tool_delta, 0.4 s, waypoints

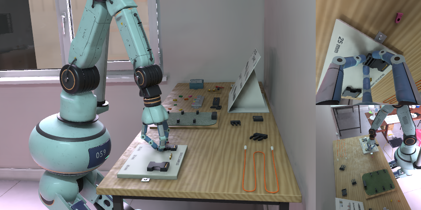R -18 455 1296, 10 99 -2, 98 -11 -17, 25, tips 0 -15 142, 22 6 144, -22 6 144. Base. Camera 482, -1 23 97, 100 5 0

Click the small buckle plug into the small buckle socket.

R499504500500500500485t500500500i486499495m514499495
